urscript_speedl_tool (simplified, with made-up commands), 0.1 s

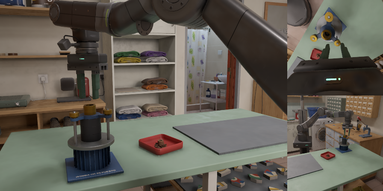R -165 108 713, 0 100 0, -92 0 38, 36. Camera 318, 0 16 99, 100 1 0

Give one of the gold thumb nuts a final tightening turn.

speedl(in_tool([-0.011, 0.019, 0.070, 0.02, 0.02, -0.16]), a=5)
rq_move(171)
